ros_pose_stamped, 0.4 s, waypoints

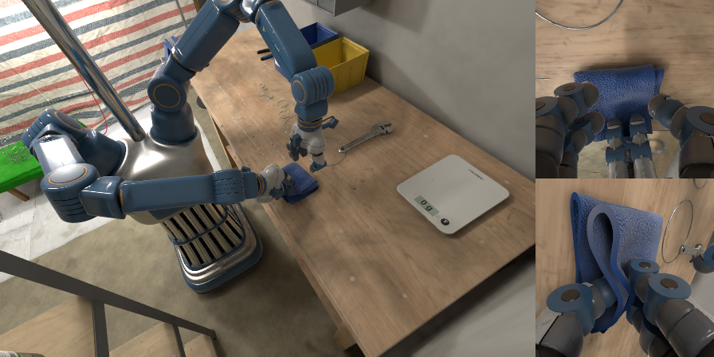R 435 335 47, -19 69 -70, -18 68 71, 0, tips 0 -11 115, 16 8 120, -17 7 119. L 426 417 90, 3 -11 -99, 100 9 2, 40, tips 0 32 116, 15 -31 118, -15 -30 117. Camera 825 170 642, -58 18 -80, 47 87 -14
right_pose: {position: {x: 0.4347, y: 0.3348, z: 0.0466}, orientation: {x: 0.120, y: -0.914, z: -0.383, w: 0.051}}
right_gripper: {position: 0.0000}
right_thumb: {thumb_x: 0.0000, thumb_y: -0.0110, thumb_z: 0.1154}
right_index: {index_x: 0.0161, index_y: 0.0080, index_z: 0.1196}
right_middle: {middle_x: -0.0169, middle_y: 0.0075, middle_z: 0.1193}
left_pose: {position: {x: 0.4258, y: 0.4165, z: 0.0903}, orientation: {x: 0.673, y: 0.737, z: -0.031, w: 0.049}}
left_gripper: {position: 0.0400}
left_thumb: {thumb_x: 0.0000, thumb_y: 0.0322, thumb_z: 0.1158}
left_index: {index_x: 0.0154, index_y: -0.0306, index_z: 0.1176}
left_middle: {middle_x: -0.0153, middle_y: -0.0303, middle_z: 0.1174}

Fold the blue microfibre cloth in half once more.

right_pose: {position: {x: 0.4348, y: 0.3348, z: 0.0466}, orientation: {x: 0.120, y: -0.914, z: -0.383, w: 0.051}}
right_thumb: {thumb_x: 0.0000, thumb_y: 0.0004, thumb_z: 0.1077}
right_index: {index_x: 0.0155, index_y: -0.0020, index_z: 0.1138}
right_middle: {middle_x: -0.0157, middle_y: -0.0017, middle_z: 0.1142}
left_pose: {position: {x: 0.4169, y: 0.3928, z: 0.0653}, orientation: {x: 0.641, y: 0.766, z: -0.031, w: 0.039}}
left_gripper: {position: 0.0399}
left_thumb: {thumb_x: 0.0000, thumb_y: 0.0322, thumb_z: 0.1161}
left_index: {index_x: 0.0154, index_y: -0.0305, index_z: 0.1178}
left_middle: {middle_x: -0.0153, middle_y: -0.0301, middle_z: 0.1177}
